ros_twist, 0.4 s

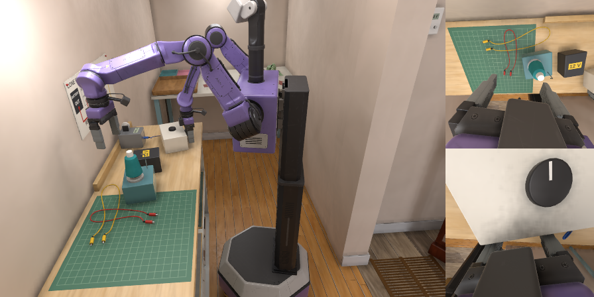R 411 -153 47, -1 0 -100, 46 -89 0, 76. L 528 363 309, 0 0 -100, 0 -100 0, 94. Base. Camera -46 1185 770, 18 -85 -50, -98 -18 -5

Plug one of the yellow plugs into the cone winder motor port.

right_twist: {linear: {x: 0.010, y: 0.006, z: 0.000}, angular: {x: 0.00, y: 0.00, z: 0.00}}
right_gripper: {position: 0.076}
left_twist: {linear: {x: 0.000, y: 0.000, z: 0.000}, angular: {x: 0.00, y: 0.00, z: 0.00}}
left_gripper: {position: 0.094}
cmd_vel: {linear: {x: 0.000, y: 0.000}, angular: {z: 0.000}}
